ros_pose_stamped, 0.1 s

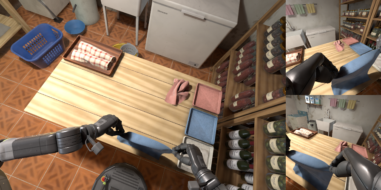R 447 -120 244, 0 50 -87, 100 8 4, 0, tips 14 41 125, 18 51 126, 4 49 127, -12 47 122, -28 49 109. L 443 129 228, -2 -53 -85, -99 10 -3, 0, tips 15 -42 124, 22 -49 125, 5 -46 125, -13 -47 121, -27 -49 110. Base. Camera 378 65 858, 39 5 -92, 34 -93 9
right_pose: {position: {x: 0.4465, y: -0.1196, z: 0.2440}, orientation: {x: -0.651, y: -0.714, z: -0.190, w: 0.175}}
right_gripper: {position: 0.0000}
right_thumb: {thumb_x: 0.0142, thumb_y: 0.0410, thumb_z: 0.1247}
right_index: {index_x: 0.0184, index_y: 0.0513, index_z: 0.1257}
right_middle: {middle_x: 0.0044, middle_y: 0.0485, middle_z: 0.1266}
right_ring: {ring_x: -0.0120, ring_y: 0.0469, ring_z: 0.1219}
right_little: {little_x: -0.0277, little_y: 0.0491, little_z: 0.1092}
left_pose: {position: {x: 0.4431, y: 0.1286, z: 0.2277}, orientation: {x: 0.643, y: -0.715, z: 0.195, w: 0.191}}
left_gripper: {position: 0.0000}
left_thumb: {thumb_x: 0.0147, thumb_y: -0.0416, thumb_z: 0.1238}
left_index: {index_x: 0.0217, index_y: -0.0491, index_z: 0.1253}
left_middle: {middle_x: 0.0047, middle_y: -0.0462, middle_z: 0.1250}
left_ring: {ring_x: -0.0129, ring_y: -0.0475, ring_z: 0.1212}
left_little: {little_x: -0.0272, little_y: -0.0494, little_z: 0.1096}
base: {forward: 0.0000, left: 0.0000, turn_left: 0.000}

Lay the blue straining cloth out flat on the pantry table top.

right_pose: {position: {x: 0.4638, y: -0.1195, z: 0.2258}, orientation: {x: -0.654, y: -0.715, z: -0.179, w: 0.173}}
right_thumb: {thumb_x: 0.0172, thumb_y: 0.0653, thumb_z: 0.1135}
right_index: {index_x: 0.0193, index_y: 0.0367, index_z: 0.1197}
right_middle: {middle_x: 0.0048, middle_y: 0.0396, middle_z: 0.1215}
right_little: {little_x: -0.0277, little_y: 0.0498, little_z: 0.1091}
left_pose: {position: {x: 0.4588, y: 0.1285, z: 0.2106}, orientation: {x: 0.646, y: -0.716, z: 0.186, w: 0.189}}
left_thumb: {thumb_x: 0.0174, thumb_y: -0.0625, thumb_z: 0.1141}
left_index: {index_x: 0.0198, index_y: -0.0363, index_z: 0.1196}
left_middle: {middle_x: 0.0049, middle_y: -0.0407, middle_z: 0.1219}
left_ring: {ring_x: -0.0128, ring_y: -0.0477, ring_z: 0.1216}
